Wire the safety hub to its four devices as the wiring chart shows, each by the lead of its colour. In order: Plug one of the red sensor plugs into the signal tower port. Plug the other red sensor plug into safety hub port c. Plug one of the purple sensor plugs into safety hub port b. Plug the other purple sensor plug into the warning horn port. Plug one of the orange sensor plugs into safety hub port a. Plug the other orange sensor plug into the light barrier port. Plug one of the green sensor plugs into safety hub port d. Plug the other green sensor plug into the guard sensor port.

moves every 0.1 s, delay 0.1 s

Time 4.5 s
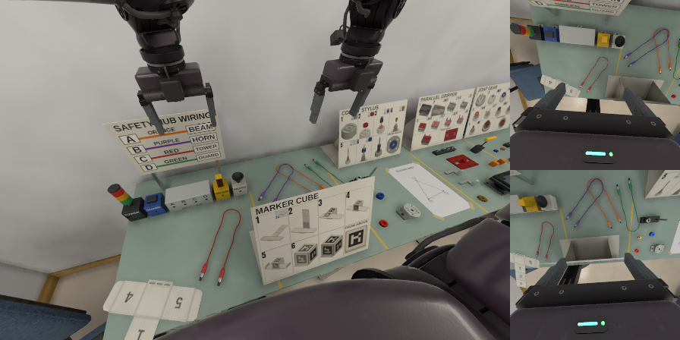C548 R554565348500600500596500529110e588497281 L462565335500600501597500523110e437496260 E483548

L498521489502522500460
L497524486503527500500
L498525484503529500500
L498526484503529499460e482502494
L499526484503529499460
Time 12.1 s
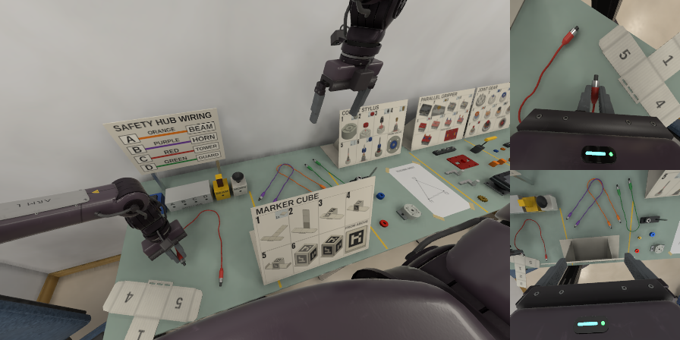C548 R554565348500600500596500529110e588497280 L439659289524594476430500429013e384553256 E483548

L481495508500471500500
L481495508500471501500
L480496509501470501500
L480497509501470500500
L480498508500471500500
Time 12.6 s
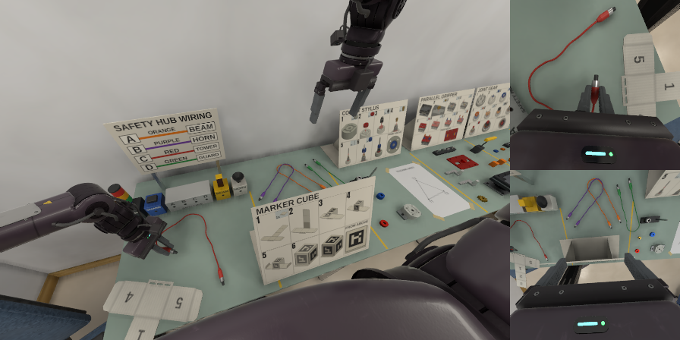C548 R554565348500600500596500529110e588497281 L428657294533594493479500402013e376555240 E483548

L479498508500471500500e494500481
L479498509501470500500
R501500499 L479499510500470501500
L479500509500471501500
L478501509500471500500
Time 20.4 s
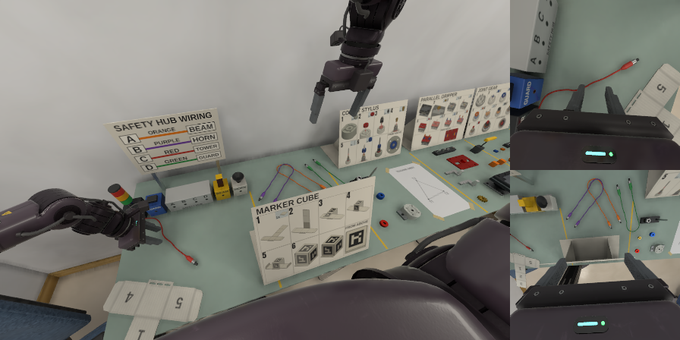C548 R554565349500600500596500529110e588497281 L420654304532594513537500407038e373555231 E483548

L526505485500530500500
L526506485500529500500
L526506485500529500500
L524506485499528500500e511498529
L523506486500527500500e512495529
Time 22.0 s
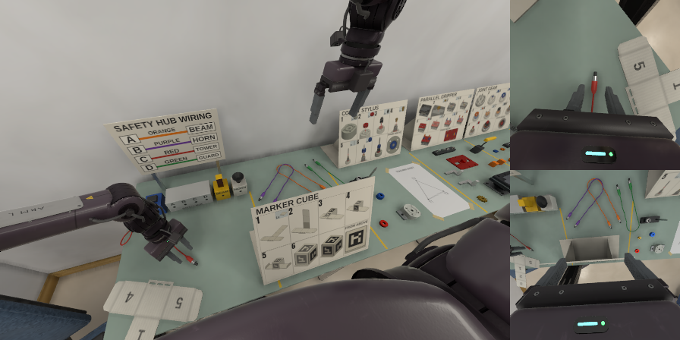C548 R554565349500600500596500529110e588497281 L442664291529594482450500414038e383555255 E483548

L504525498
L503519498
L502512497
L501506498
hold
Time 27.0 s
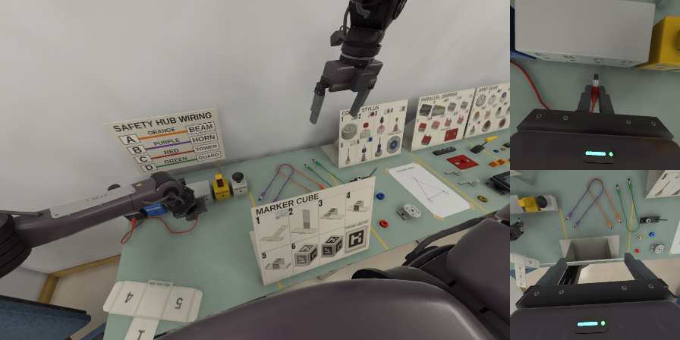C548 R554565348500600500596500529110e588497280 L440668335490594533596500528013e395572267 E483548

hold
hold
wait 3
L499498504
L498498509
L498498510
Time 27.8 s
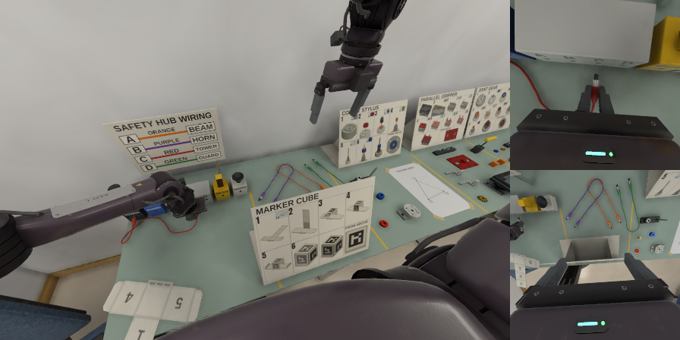C548 R554565348500600500596500529110e588497280 L440668337490594533596500528013e396572268 E483548

L498499508
L498499506
L497499506
L497499506
L497499508
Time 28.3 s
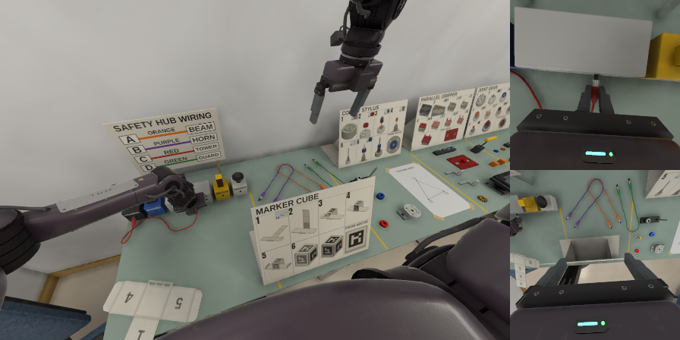C548 R554565348500600500596500529110e588497280 L439668340490594532596500528013e397572269 E483548

L497499510
L497499510
L497499510
hold
hold
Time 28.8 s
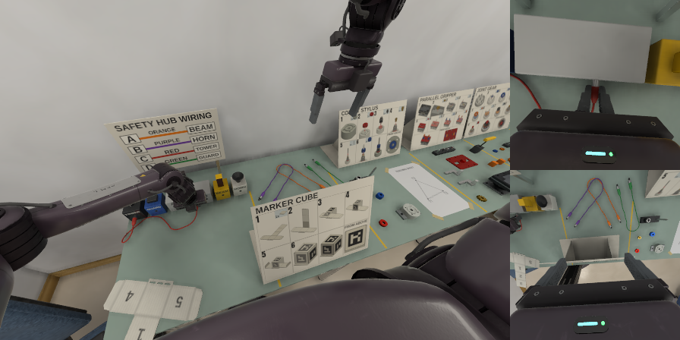C548 R554565349500600500596500529110e587497282 L438668344491595531596500528013e398573272 E483548

hold
L499499501e500497501
L500499498
L500499497
hold
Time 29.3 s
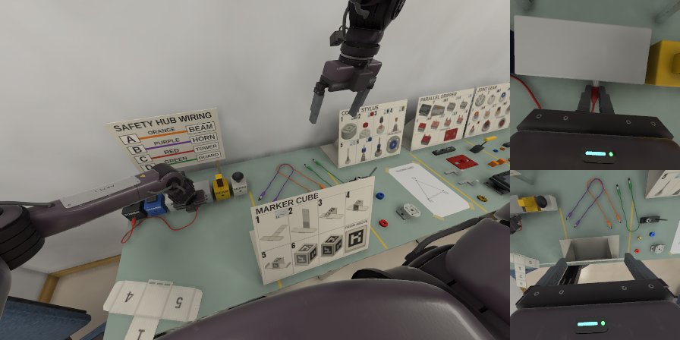C548 R554565349500600500596500529110e588497281 L438667343490594532596500528013e398572271 E483548

hold
hold
hold
L501499497500500500517
hold
hold
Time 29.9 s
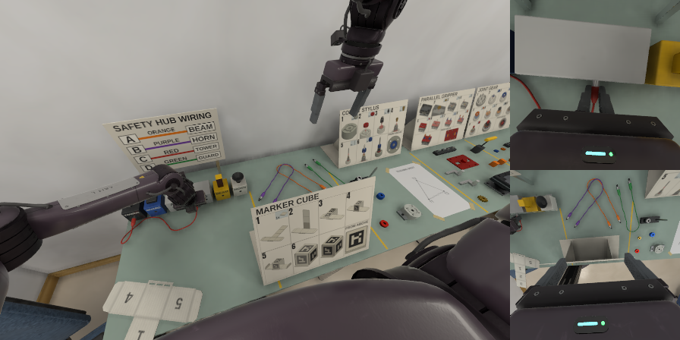C548 R554565348500600500596500529110e588497280 L438667342490594533596500528013e398571270 E483548

L500499497
hold
hold
hold
hold
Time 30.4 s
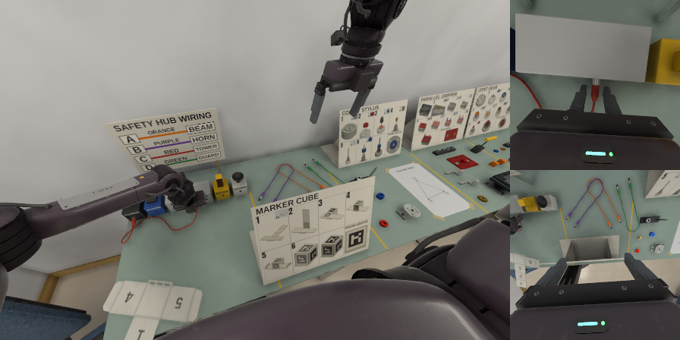C548 R554565348500600500596500529110e588497280 L438667342490594533596500528030e397572270 E483548

L501492497
L502480492
L502466490
L501454491e494480498
L501448494e494474499
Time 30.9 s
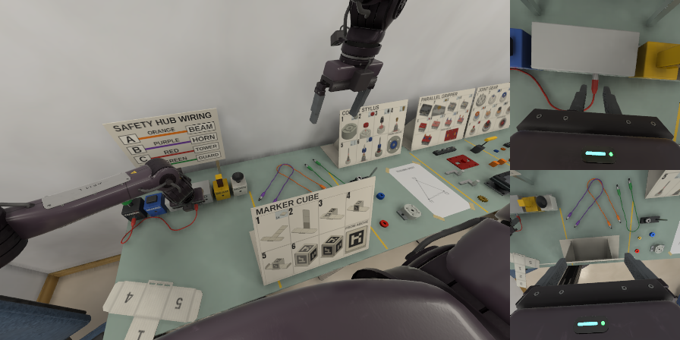C548 R554565348500600500596500529110e588497280 L439657339491594533596500528030e395568268 E483548

L500446496
L500446498
L500446498e501466501
L500445498e504451500
L500445498e507446497
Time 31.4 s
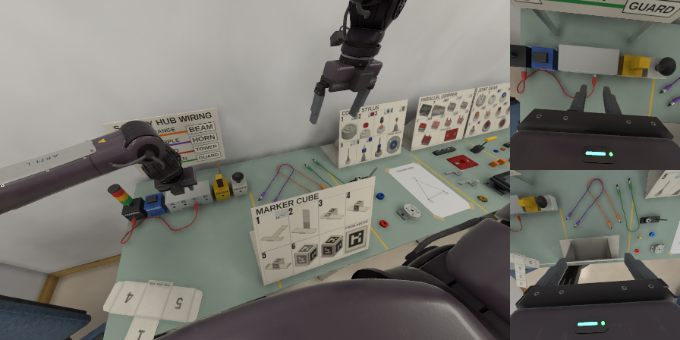C548 R554565348500600500596500529110e588497280 L440624338491594533596500528030e393547267 E483548

L500446497e509449494
L500447497500499500500e511451491
L500455498e512458490
L499465499e511469492
L499476499e508479494
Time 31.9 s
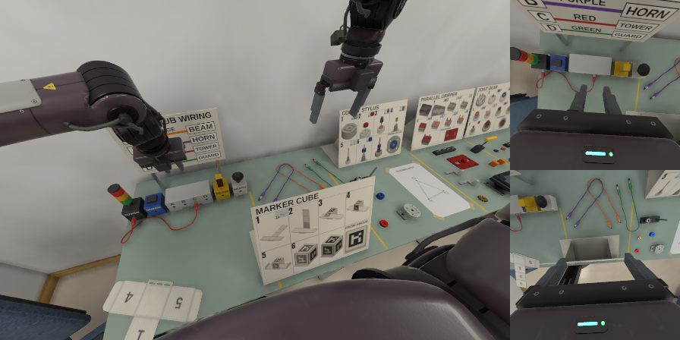C548 R554565348500600500596500529110e588497281 L440600338490594533596500528030e396525262 E483548

L499486499e507487497
L499493498e505493499
hold
hold
hold
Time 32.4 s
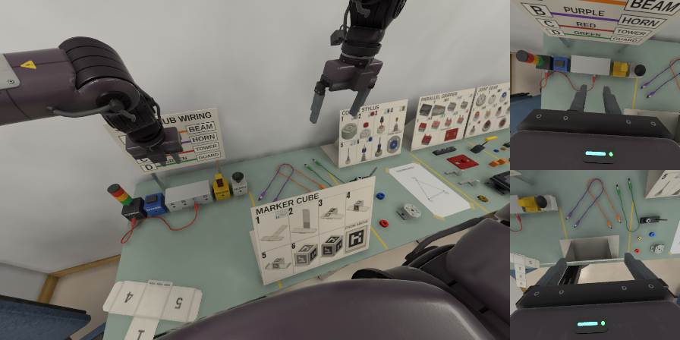C548 R554565348500600500596500529110e588497280 L440595337490594533596500528030e399518259 E483548

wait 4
B501498497
B502492490
B504483480
B506473469
B508465460
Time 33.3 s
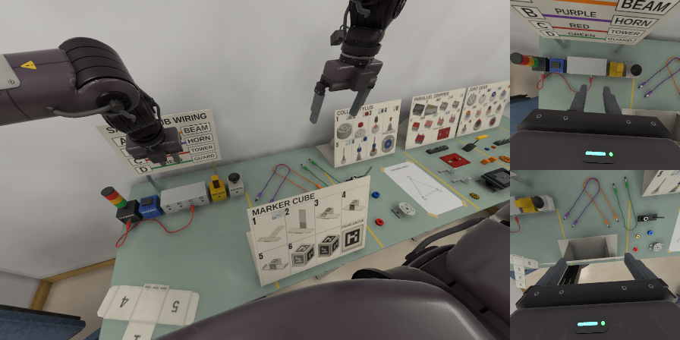C548 R554564349501600500596499529110e593497281 L440595338491594533596499528030e403518263 E483548

B509458451
B510452444
B510447439
B510444435
B510443432
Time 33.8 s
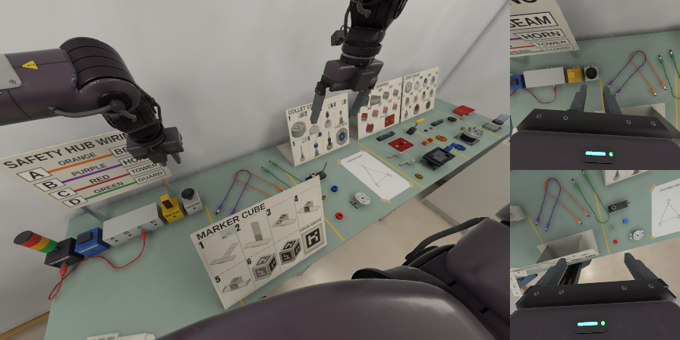C548 R554565348500600500596500529110e589497280 L440595337491594533596500528030e399518259 E483548

B511443432
B511443433
B511446436
B510450441
B509455447
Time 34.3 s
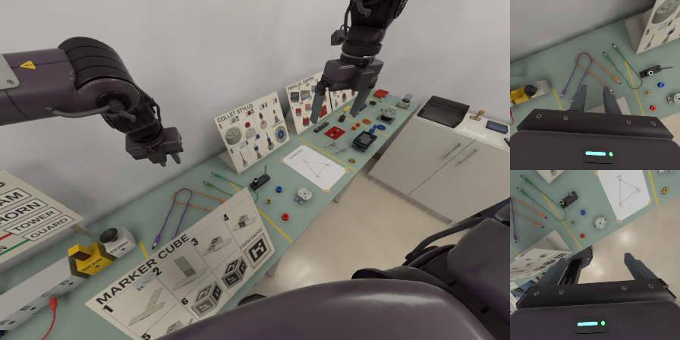C548 R554565348500600500596500529110e588497279 L440595337490594533596500528030e398518259 E483548

B508461455
B506469464
B505478474
B503487484
B501495493
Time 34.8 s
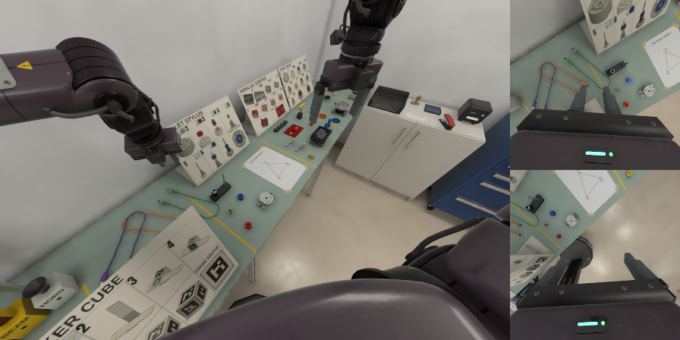C548 R553565348500600500596501529110e586497279 L439594337490594533596501528030e396518258 E483548

hold
hold
hold
hold
hold
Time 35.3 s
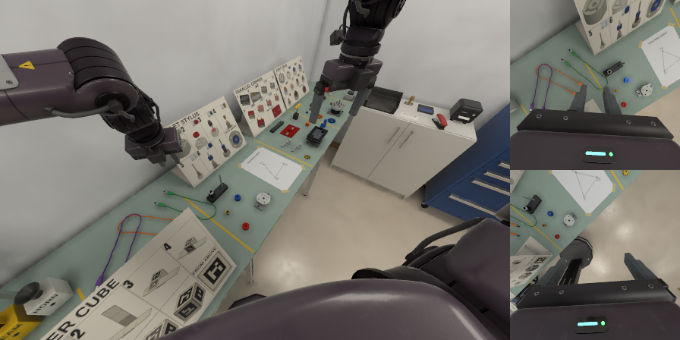C548 R554564348500600500596500529110e589497281 L440595338491594533596500528030e400518260 E483548

hold
hold
hold
hold
E503500
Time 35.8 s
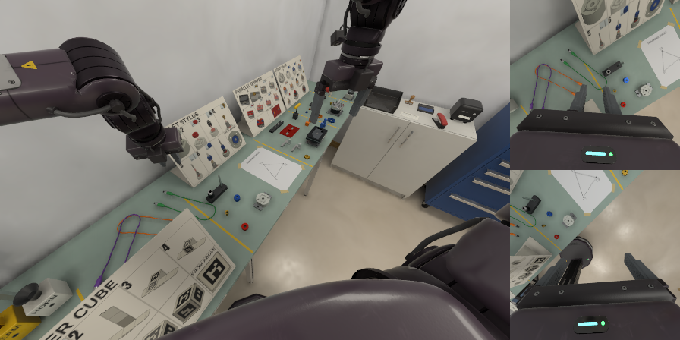C548 R554565348500600500596500529110e588497280 L440595337490594533596500528030e399518259 E483548

E518501
E545503
E579504
E610506
E632507
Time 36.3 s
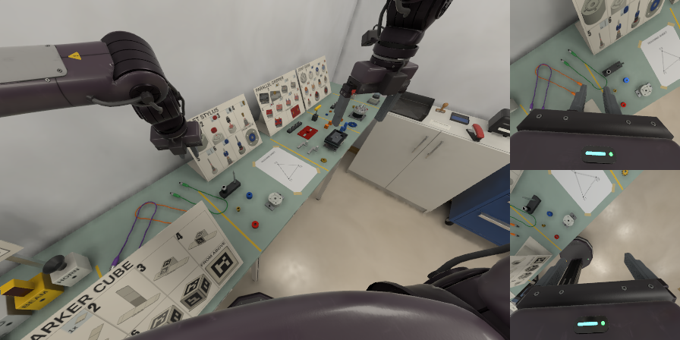C549 R572565339500600500599500513110e595497266 L458594346496594534599500512030e405518276 E493549

E643508
E641508
E628507
E603506
E570504
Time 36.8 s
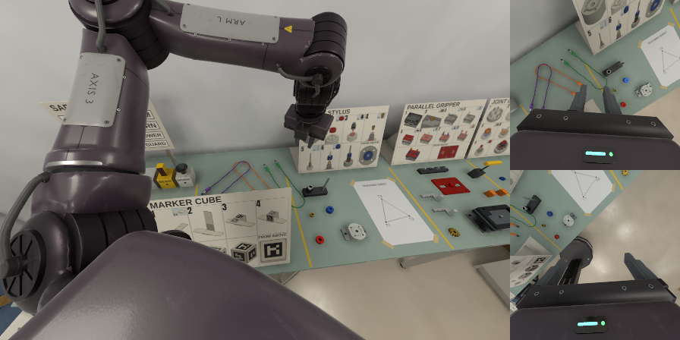C551 R630564255500600500578500438110e594496188 L556594342521594527578500438030e468517331 E538551

hold
hold
hold
hold
hold
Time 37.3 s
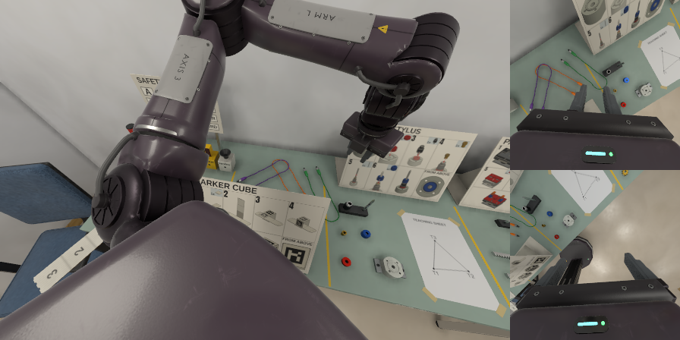C552 R633563232500600500566500425110e585496172 L575593331526594522566500424030e487517336 E549552

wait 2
L493505502500507500508
L486510505500515500500
L479514508500522500500
L476517509499527500500
L474519510499528500500e464517512
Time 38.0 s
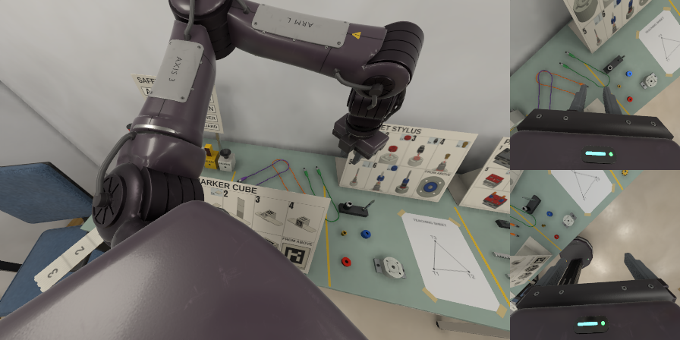C552 R633564232500600500566500425110e585496173 L570597333529594517549501413037e479520340 E549552

L474519509500528500500e466515508
L475518508500529500500e469515506
L475519508500529500500e473514504
L475519509500529500500
L474519509500529500500
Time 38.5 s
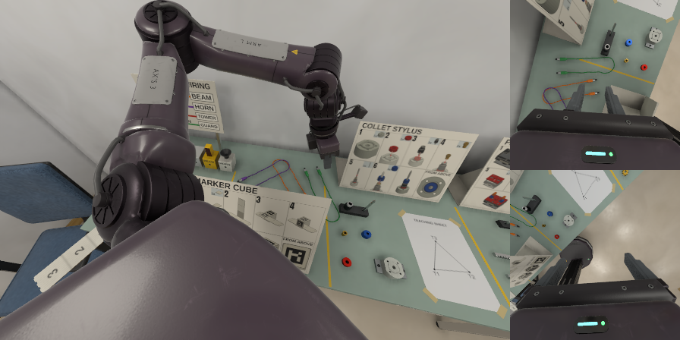C552 R633563232500600500566500425110e585496172 L556609339534594497491500400038e458530344 E549552

L473519509499529500500e483518503
L473518509500529500500e487519503
L473518509500529500500e493515502
L474518509500529500500e496511502
L473519509500528500500e500509502
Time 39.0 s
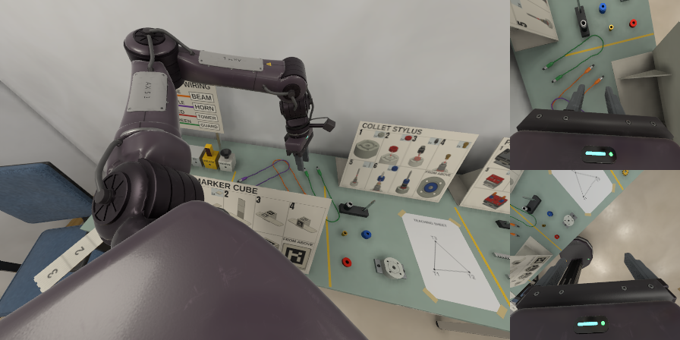C552 R633563232500600500566500425110e586496172 L543619343529594481444500417038e451538345 E549552

L473519509500529500500e504507502
L472519509500529500500e507504502
L472518510500529500500
L472518510500529500500
L472518510500529500500
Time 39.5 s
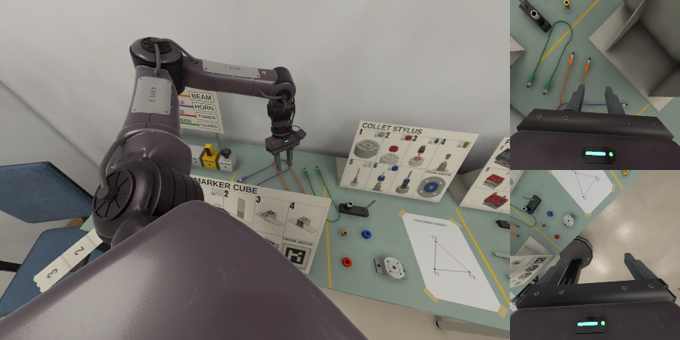C552 R633563232500600500566500425110e585495172 L528629349514594468409500458038e451541346 E549552

L473518510501529500500
L473518511501529500500
L472518511500529500500
L472519511500529500500e514505503
L472519511500529500500e513506503
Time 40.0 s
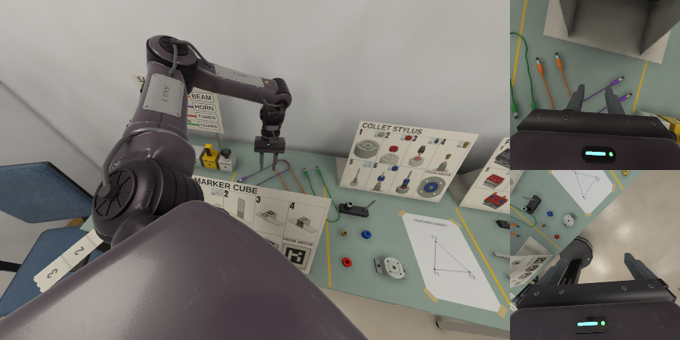C552 R633563232500600500566500425110e585495172 L512641357494594466402500518038e458542347 E549552

L472518511500529500500
L472518512500528500500e509507502
L473518513500528500500e506509502
L474518512500528500500e504509501
L476516511500526500500e502509501
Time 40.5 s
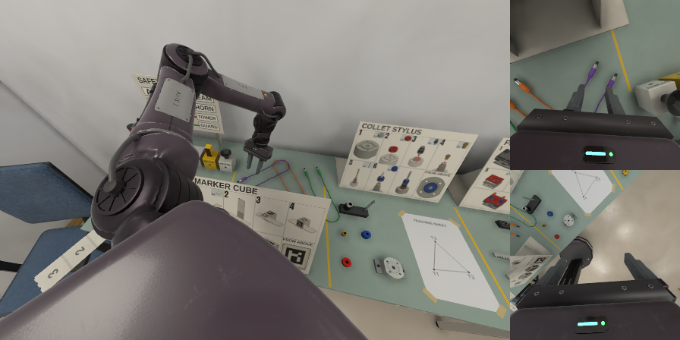C552 R633564232500600500566500425110e586496172 L498652363479594472421500562038e461545348 E549552

L480512509500521500500e499509501
L486509507501515500500e497507501
L490506503501510500500
L495503501500505500500
L498500500500502500500
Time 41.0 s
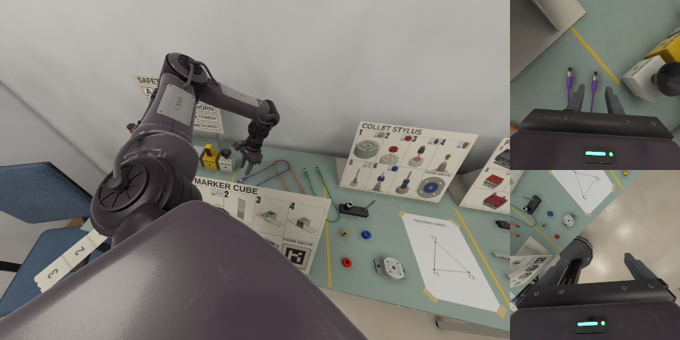C552 R633564232500600500566500425110e586496172 L489658368470594482448500585038e459549348 E549552

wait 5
L500499498
hold
hold
hold
L500512497
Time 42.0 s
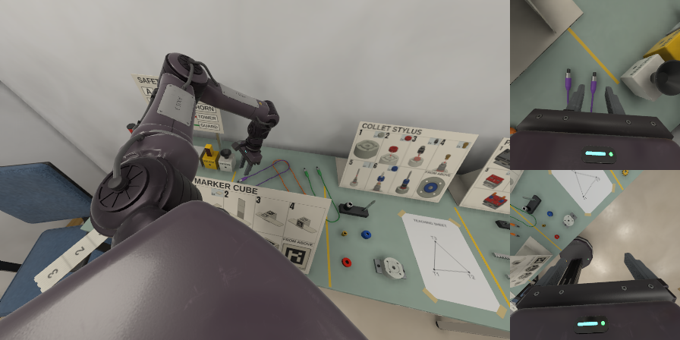C552 R633564232500600500566500425110e586496172 L489659368470594482449500586038e459549348 E549552

L499524496500501499500e505517502
L498528496e506520500
L497525496e506518501
L498518497e504515500
L498512497
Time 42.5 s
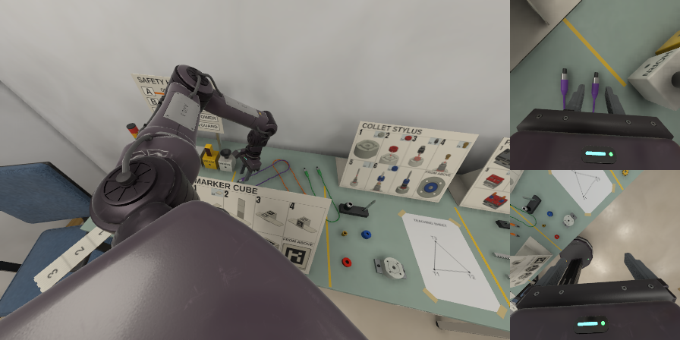C552 R633563232500600500566500425110e585496172 L488671367470594482450501587038e461557348 E549552

L499505498
hold
L500499499
L500499499501500500462
hold
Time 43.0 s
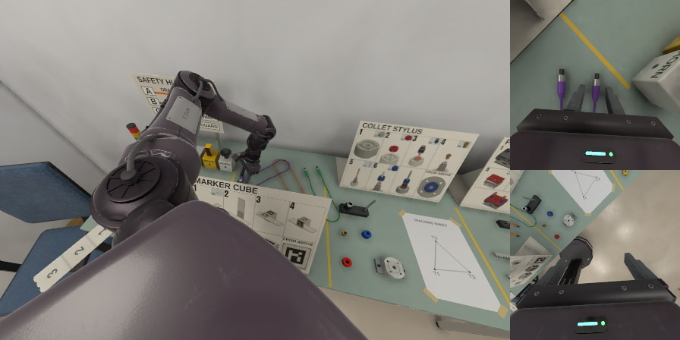C552 R633563232500600500566500425110e585495172 L488673367470594483450500587038e461558348 E549552

hold
hold
hold
hold
hold
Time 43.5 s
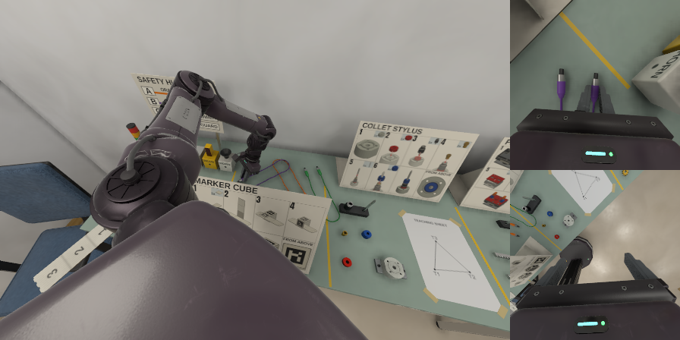C552 R633563232500600500566500425110e585495172 L488673367470594483450500587014e461558348 E549552

hold
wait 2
L498485498500499500500
L496473497500496500500
L489474492500486500500
L481481487500477500500
